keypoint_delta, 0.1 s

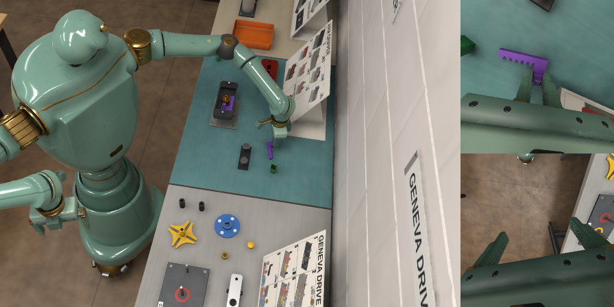R -410 1129 536, 0 100 0, 98 0 18, 110. L 231 1380 1038, 0 100 0, -9 0 100, 18. Base. Camera 1407, 3 82 58, 100 -4 0

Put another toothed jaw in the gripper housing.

R500500500 L500500500501501482498501518 B500500500
